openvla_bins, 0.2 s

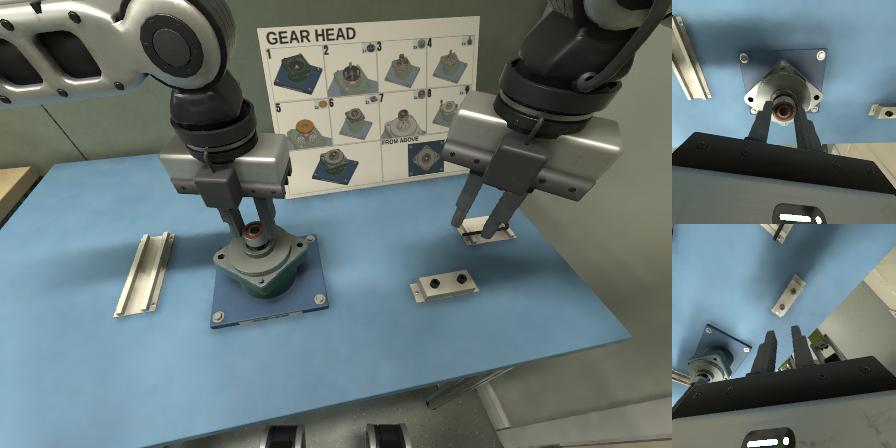R 154 -4 299, 0 66 75, 86 39 -34, 22. L -106 4 347, 0 66 75, 100 5 -5, 31. Base. Camera 391, 0 -66 -75

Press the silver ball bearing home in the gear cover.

128 128 128 128 128 128 50 128 131 130 128 128 128 48 128 128 128
